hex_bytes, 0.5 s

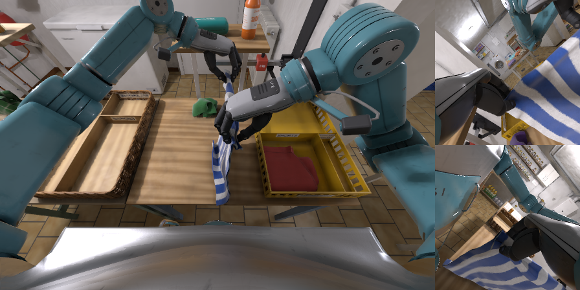R 36 256 183, -19 98 0, -98 -19 0, 5, tips 15 38 124, 21 58 125, 4 58 125. L 32 258 403, 34 94 0, -94 34 1, 3, tips 16 -40 123, 21 -57 124, 4 -58 125. Base. Head 0 57. Camera 581, 0 84 54, 100 0 0

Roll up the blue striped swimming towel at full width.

8217965F07C67F3808FFF80080080080080080080080080081868B6778557F77ECFFF800800800800800800800800800800800800800800
